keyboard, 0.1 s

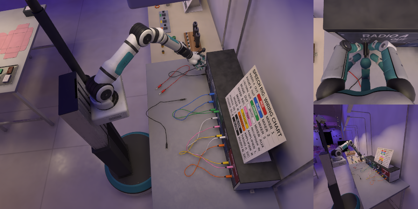R 181 1240 1104, 61 79 4, -60 50 -63, 29, tips 0 -24 147, 23 -8 147, 11 18 145, 12 -17 93, -21 -5 145. Base. Camera 2225, -11 84 53, 99 13 0

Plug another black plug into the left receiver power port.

-
